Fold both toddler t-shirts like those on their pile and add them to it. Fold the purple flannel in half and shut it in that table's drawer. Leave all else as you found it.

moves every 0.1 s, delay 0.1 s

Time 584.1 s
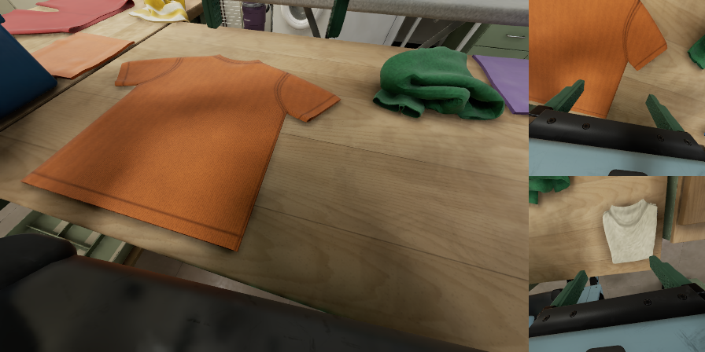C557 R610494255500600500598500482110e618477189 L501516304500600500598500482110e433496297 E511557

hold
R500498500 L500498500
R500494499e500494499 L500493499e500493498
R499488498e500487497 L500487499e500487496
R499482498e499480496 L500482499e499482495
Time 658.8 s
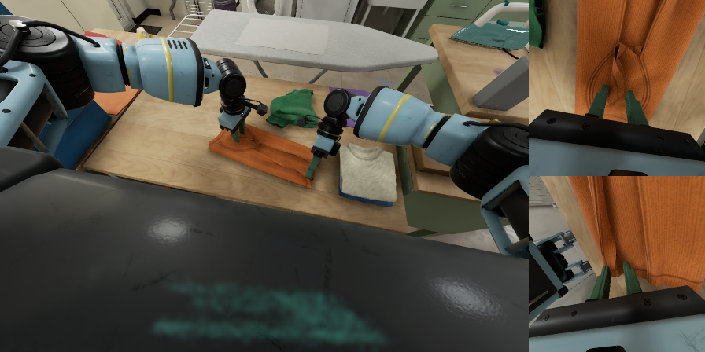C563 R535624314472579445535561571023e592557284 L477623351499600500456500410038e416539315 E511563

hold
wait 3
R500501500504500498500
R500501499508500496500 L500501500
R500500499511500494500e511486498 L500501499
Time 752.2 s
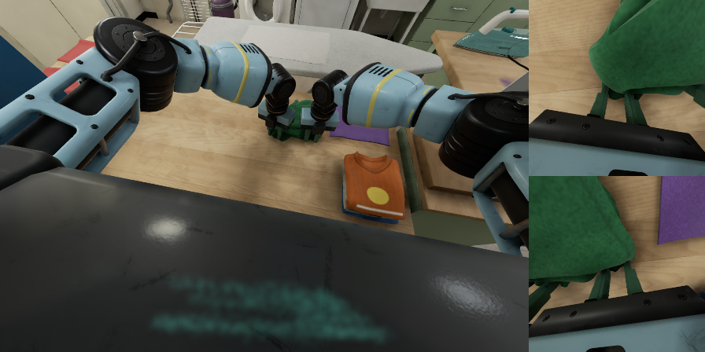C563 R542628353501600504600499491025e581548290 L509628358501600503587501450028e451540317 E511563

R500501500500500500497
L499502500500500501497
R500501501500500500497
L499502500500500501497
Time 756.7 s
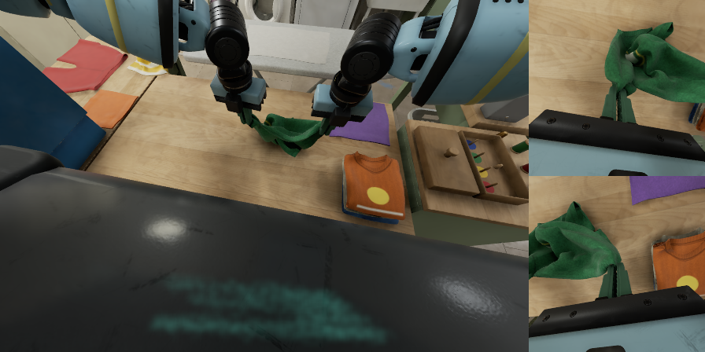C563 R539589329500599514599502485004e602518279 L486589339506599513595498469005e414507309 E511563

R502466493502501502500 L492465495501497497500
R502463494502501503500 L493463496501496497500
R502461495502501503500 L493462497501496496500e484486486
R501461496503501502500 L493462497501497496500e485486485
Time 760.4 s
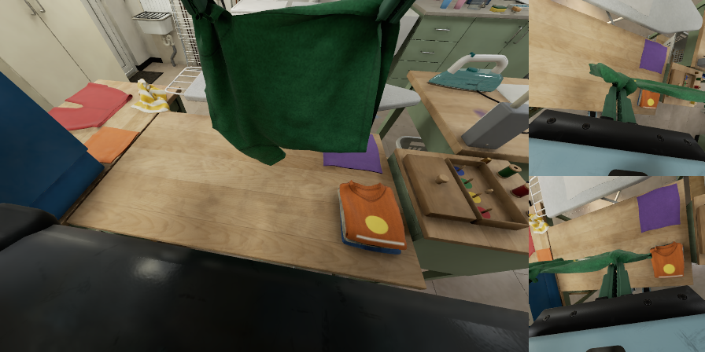C551 R537515322484591539597521490004e606493261 L475515331526591533596478483005e395499288 E509551

E486432
hold
hold
hold
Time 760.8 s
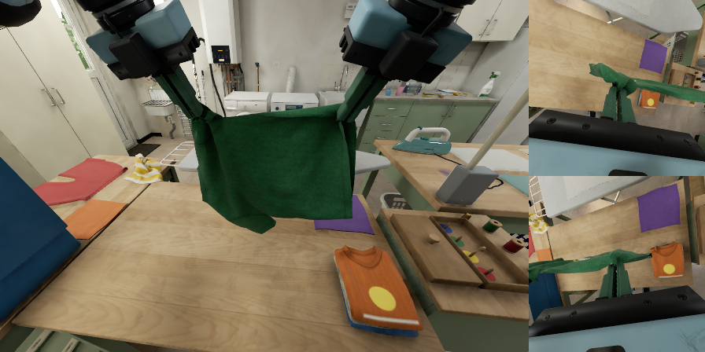C535 R532522321482591538598521496004e604500263 L469522326525591534597478488005e392505278 E506535

hold
hold
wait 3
R494504492499500498500 L494505492499500502500
R487509483497500496500 L487510483498499504500
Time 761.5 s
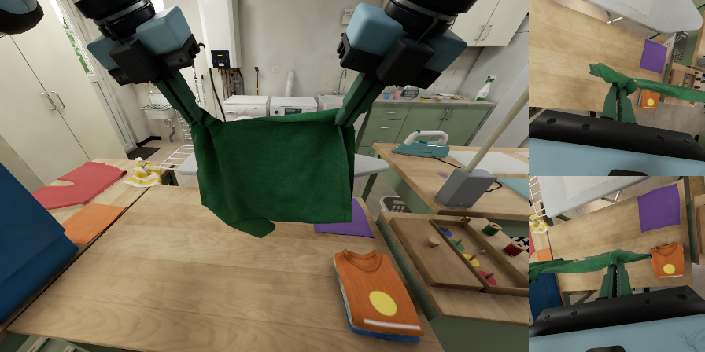C535 R532522320482591538598521496004e603500263 L469522325524591534597479488005e392505278 E506534

R481512476496500495500 L481512477497499505500
R479514472495501495500e487498508 L479513473496499506500
R480515470495501494500e485498508 L479515471495499507500
R482515469494501494500 L481516471495499508500
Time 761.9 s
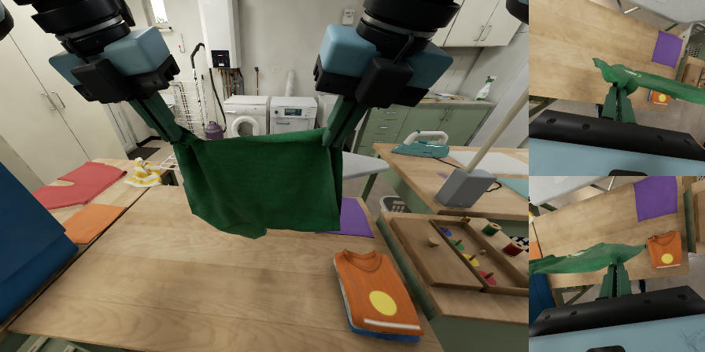C535 R524528310490594532599513494004e599499265 L461528315516594530599486490005e387507275 E506534

R486514470494501495500 L486516472495500507500
R490513472495500495500 L491513473496500506500e494498493
R494513473495500497500 L495512473495499504500e494498493
R497512473494500499500 L497511472495499502500e495500494
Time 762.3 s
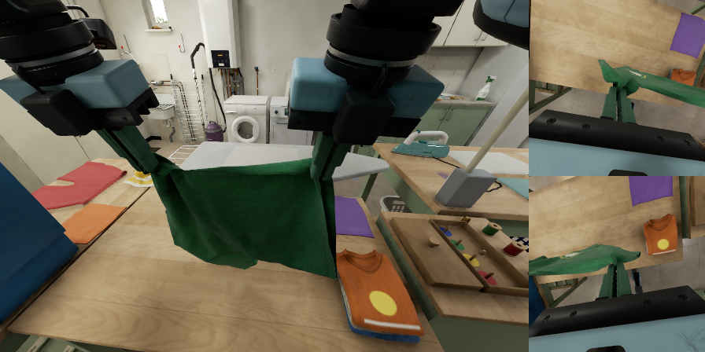C535 R518534297498597525600504493004e594496267 L456534303507597525599495491005e382508271 E506534

R498511473494500500500 L497512472494500501500e494503495
R498509474495500500500 L497511473495500501500e495501495
R498510476495500499500 L497511475495500501500
R499512480495500499500 L499511479495500501500
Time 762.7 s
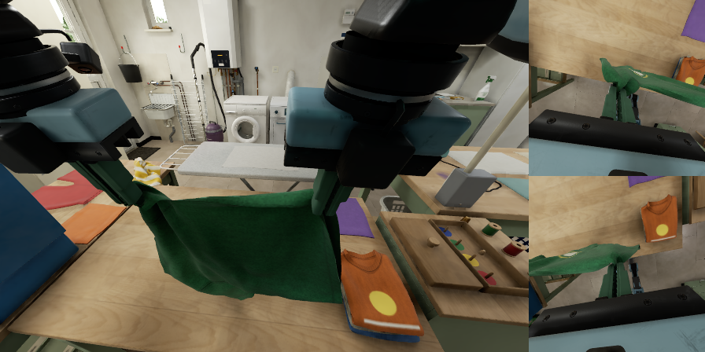C535 R517539286498598518600503493004e594496266 L454539291505598517600496492005e380509268 E506534

R499512486495500500500 L500511485495500502500
R499511492495500500500 L501510492495500502500
R499511501 L501511501
R500511509 L501511509
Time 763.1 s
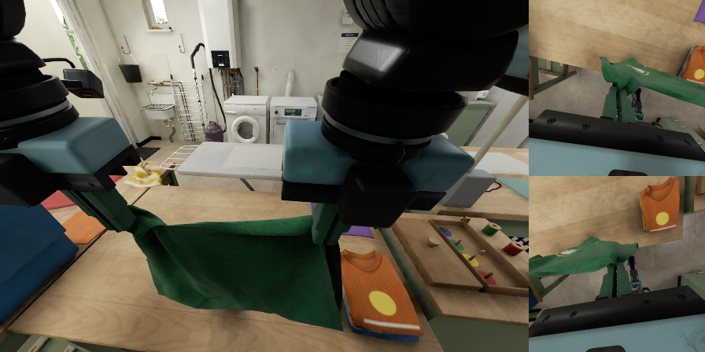C535 R517544280499599511600502493004e594497268 L454544285503599510600498492005e379510269 E506534

R501511517 L501511516
R501511522 L502511522
R502511526 L502512525
R503512528 L502512526
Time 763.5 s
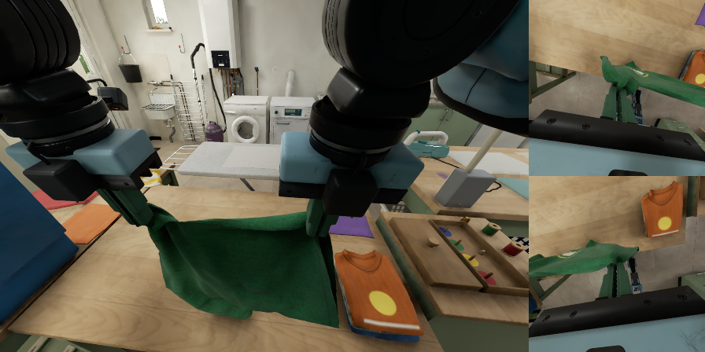C535 R517549288499599510600502492004e594501271 L455549293503599510600498492005e380512272 E506534

R502513527e498508506 L503512526e505504508
R502514524 L504513525e506502507
R502515523 L503515524e506506509
R502517523 L501517525e504509509
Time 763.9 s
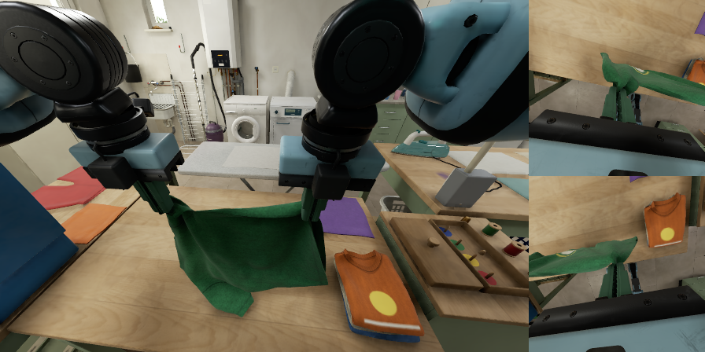C535 R518554299499599510600502493004e593505274 L456555304503599510600498492005e382514275 E506534

R502519524 L501519525
R503520525 L501520524
R502520523 L502520522
R502519519 L501519520
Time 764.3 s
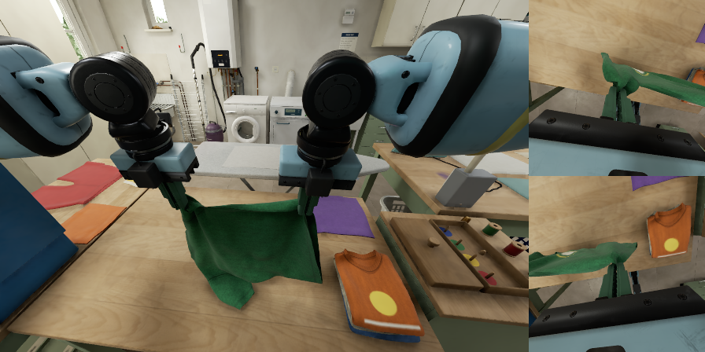C535 R519561309499599510600502493004e592510277 L457562313503599510600498492005e384518279 E506534

R501515516 L501515517
R501512514 L501512513
R501507507 L501507507
R501502502
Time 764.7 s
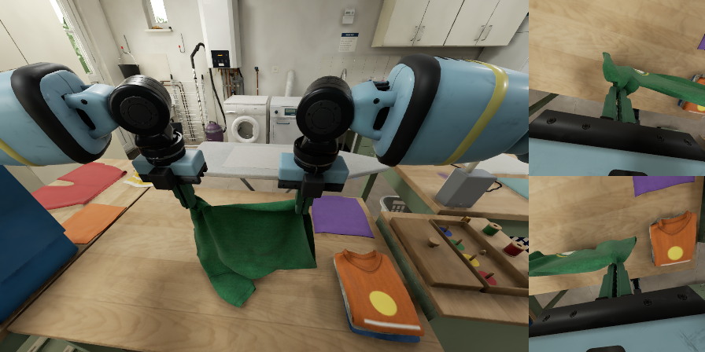C535 R519569316499599510600502493004e591515280 L457569321503599510600498492005e386522283 E506534

R500499500
hold
hold
hold
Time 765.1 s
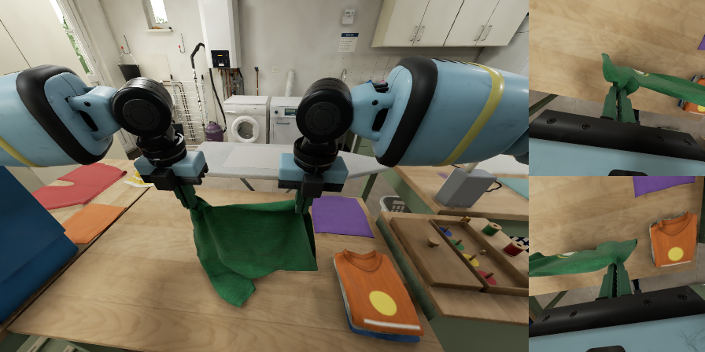C535 R519569317499599511600502493004e591516281 L457569321503599510600498492005e386522283 E506534

hold
E500505
E500526
E500554
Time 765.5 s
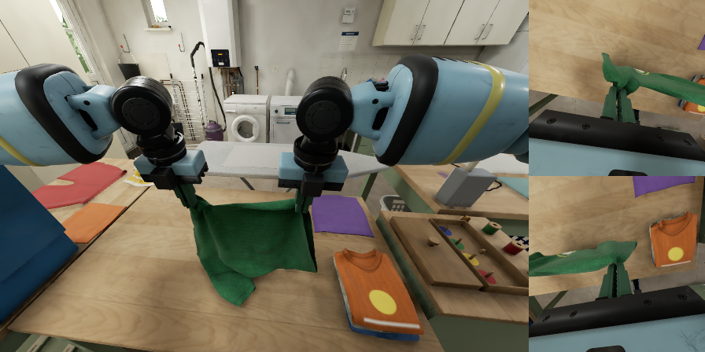C535 R519569317499599511600502493004e591515281 L457569322503599510600498492005e386522283 E506535

E500578
E500582
E500563
hold
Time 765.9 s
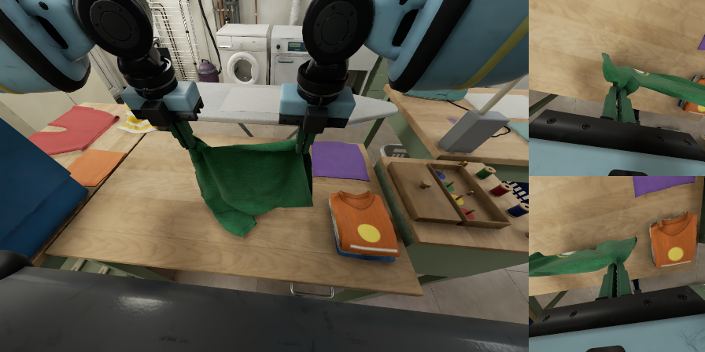C553 R519562320499599511600502493004e591509284 L457562325503599510600498492005e386515287 E506553

hold
hold
hold
hold
hold
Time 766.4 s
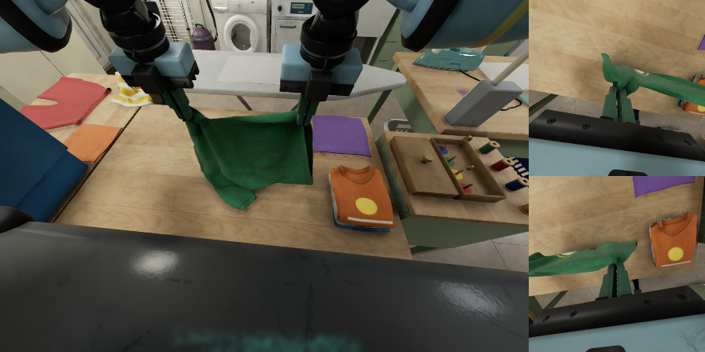C557 R519560322499599511600502493004e591507286 L457561327503599510600498492005e386514288 E506557

hold
hold
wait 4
R500500498 L500500498 B502500500
R500500495 L500500496 B504500500
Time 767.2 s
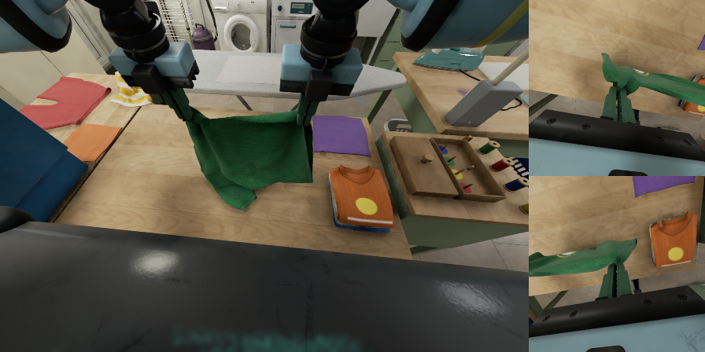C557 R519560322499599511600502493004e591507286 L457561327503599510600498492005e386514288 E506557

R500500494 L500500494 B507501500
R501500492 L500500491 B509502500
R500500489 L500500489 B511502500
R500500487e504495496 L500500488 B513501500
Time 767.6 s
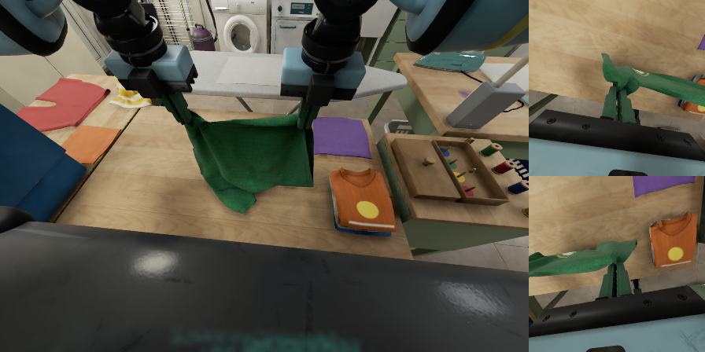C557 R519560318499599511600502493004e592507285 L457561323503599510600498492005e385514287 E506557

R501500486e502494496 L501500486 B514502500
R502501486 L501500486e496496495 B514502499
R500501485499500500500 L500501486 B514502499
R500499485 L500499485 B515502500
